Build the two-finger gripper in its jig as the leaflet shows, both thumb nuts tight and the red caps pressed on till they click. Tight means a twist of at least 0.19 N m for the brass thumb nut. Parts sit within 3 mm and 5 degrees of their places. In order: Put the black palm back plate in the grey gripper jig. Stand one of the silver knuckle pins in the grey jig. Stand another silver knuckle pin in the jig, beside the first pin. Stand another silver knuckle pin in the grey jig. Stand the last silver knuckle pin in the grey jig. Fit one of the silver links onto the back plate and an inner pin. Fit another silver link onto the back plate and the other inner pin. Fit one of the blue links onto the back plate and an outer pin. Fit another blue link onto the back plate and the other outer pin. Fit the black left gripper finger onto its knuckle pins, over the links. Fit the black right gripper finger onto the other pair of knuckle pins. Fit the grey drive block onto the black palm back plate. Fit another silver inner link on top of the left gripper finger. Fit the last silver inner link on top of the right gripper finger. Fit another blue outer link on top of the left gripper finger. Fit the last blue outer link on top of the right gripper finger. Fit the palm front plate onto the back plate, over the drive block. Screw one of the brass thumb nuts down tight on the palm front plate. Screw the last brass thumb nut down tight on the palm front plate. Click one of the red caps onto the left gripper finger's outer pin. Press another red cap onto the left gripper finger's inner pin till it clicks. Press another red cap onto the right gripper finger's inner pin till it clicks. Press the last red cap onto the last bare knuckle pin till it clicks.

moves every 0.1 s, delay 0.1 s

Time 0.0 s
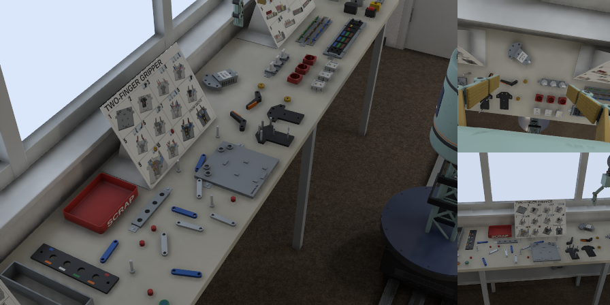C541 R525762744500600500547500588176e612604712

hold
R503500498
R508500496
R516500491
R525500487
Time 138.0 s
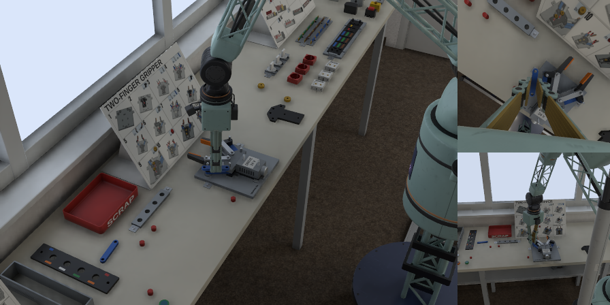C541 R495805595499600498498502600015e551617596

R501499512502499499500
hold
hold
R500500499501500500500
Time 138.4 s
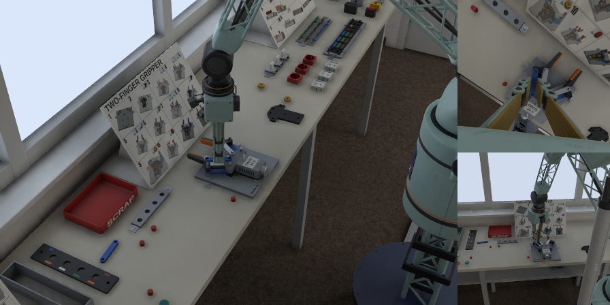C541 R496805602500600499497501600015e552616600

hold
hold
hold
R500502500
R500504501
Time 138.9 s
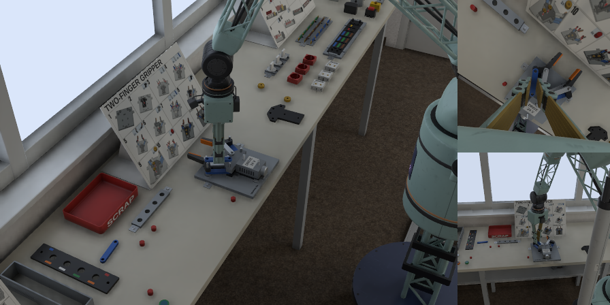C541 R496805602500600500497500600015e552616599

R501506501
R501506500
R500507500
R500508500
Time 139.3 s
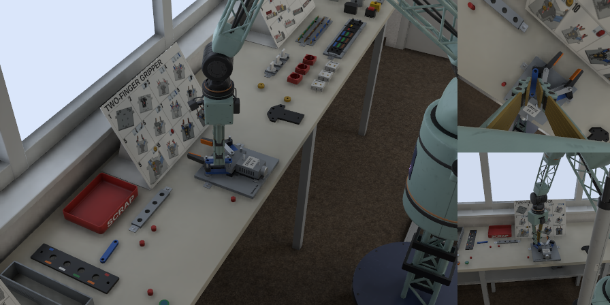C541 R496807602500600500497500600015e550617600

R500509500
R500510500
R500507500
R500503500
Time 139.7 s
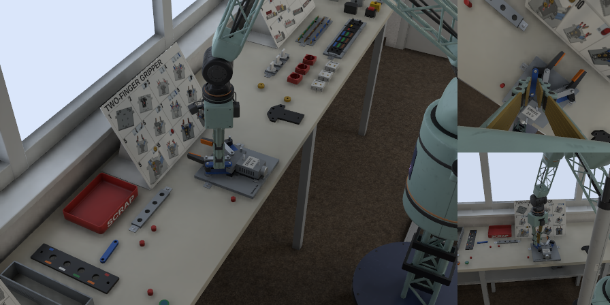C541 R496811602500600500497500600015e548620600

hold
hold
hold
R500500500500500500510
R500500500500500500505
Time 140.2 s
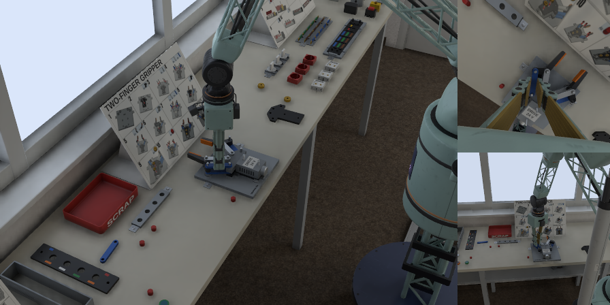C541 R496811602500600500497500600015e548620600

hold
hold
hold
hold
R500497500
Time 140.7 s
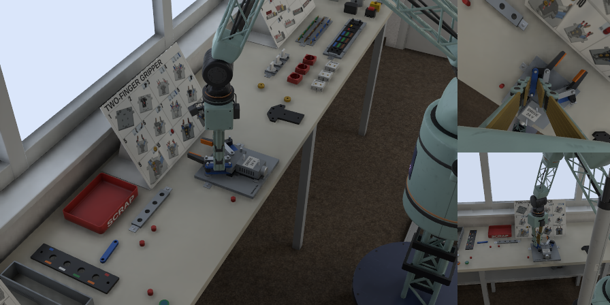C541 R496811602500600500497500600020e548621600

R500492500
R500485499
R499481499500499500500
R494484493500497500500
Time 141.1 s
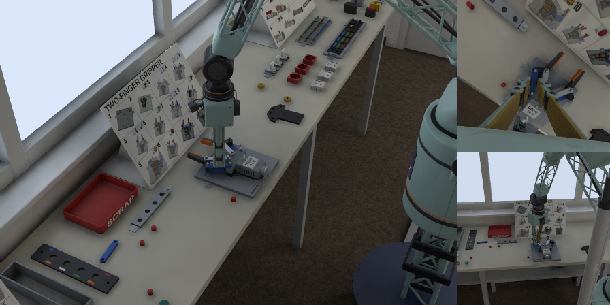C541 R496807602500600500497500600020e550618600

R485493485500494500500
R474501474500489499513
R464506463500484499500
R456506454500481500500
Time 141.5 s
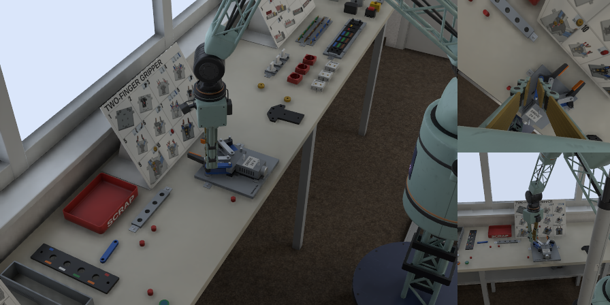C541 R489804594500600500485500599023e550618596

R453507450500480501500
R451507450500479501500
R451506450499479502500
R450507449499479502500
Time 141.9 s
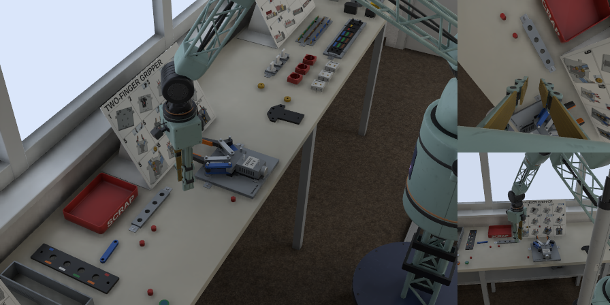C541 R469807574502600501457500590033e542629583

R451507449499479502500
R451507449499479502500
R451508449498479503500
R450507449498479503500
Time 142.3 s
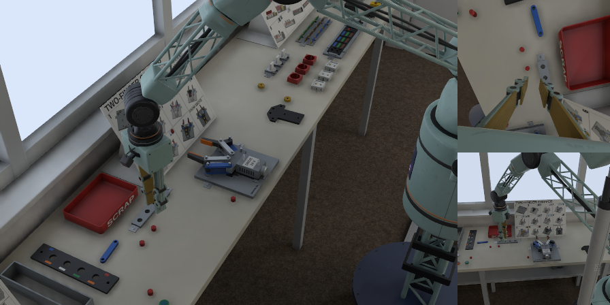C541 R449809554503600501432501574033e534644570

R450508450498479503500
R453508452498480503500
R458509457498482503500
R466509466499486503500
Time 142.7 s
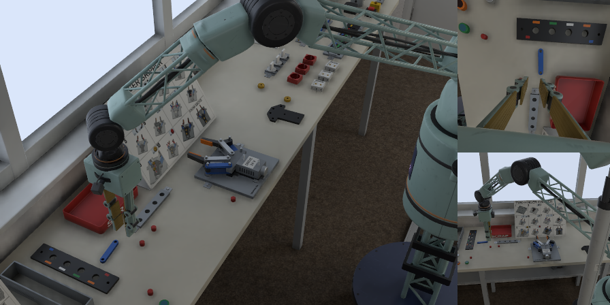C541 R429812534503600501414502551033e526664559

R476510477499491503500
R486508487498495503500
hold
R498502499
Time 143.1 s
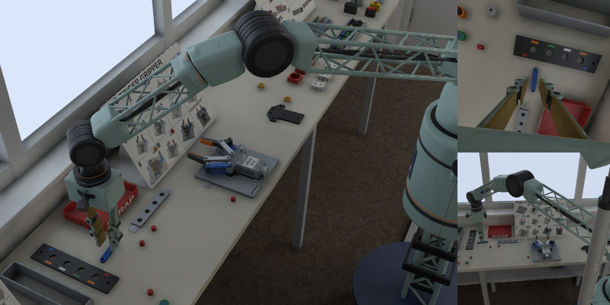C541 R420815525502600501408501540033e522680553

R500500500499500502500
hold
hold
hold
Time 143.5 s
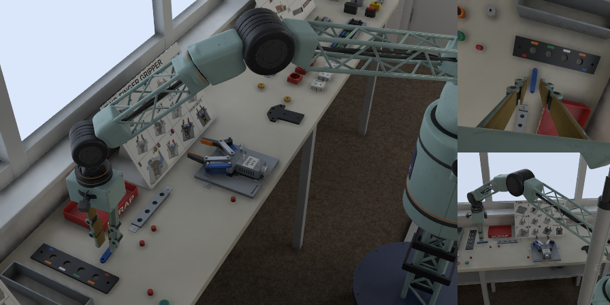C541 R420815525500600500408500540033e523679553

hold
R500503501
R500506501500499500500
R501513501
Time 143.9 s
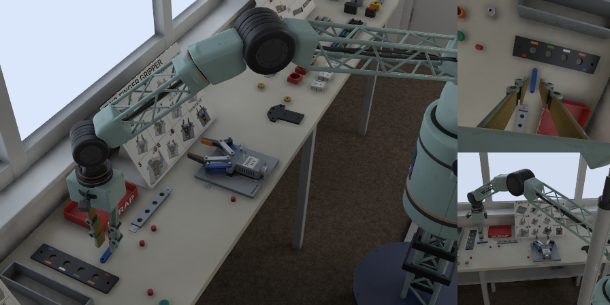C541 R420816525500600500408500540033e523679553

R501517501
R500515500
R500510500
hold
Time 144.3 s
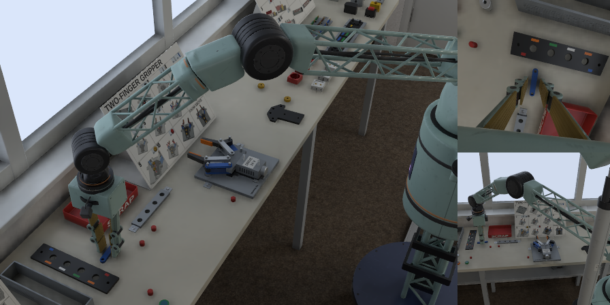C541 R420822526500600500408500539033e522682553

hold
hold
R500500500500500500467
hold
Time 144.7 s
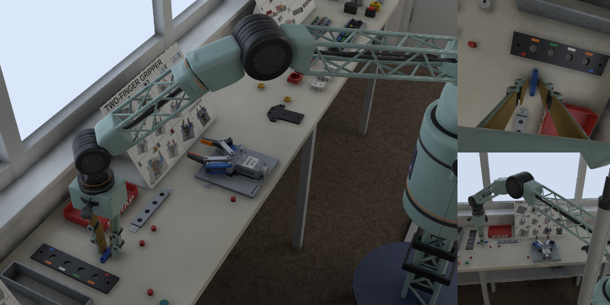C541 R421822526500600500408500539033e522683553

hold
hold
hold
hold
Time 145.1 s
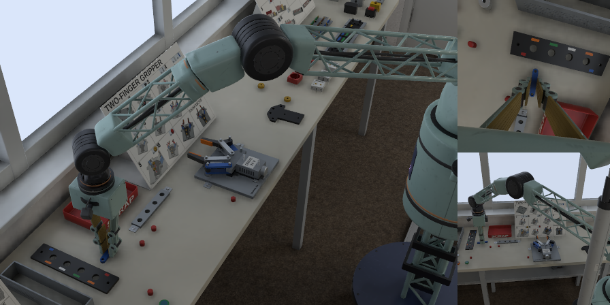C541 R421822526500600500408500539015e522683553

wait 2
R500494500
R500487501
R504477505500499500500
R510474512500497499500
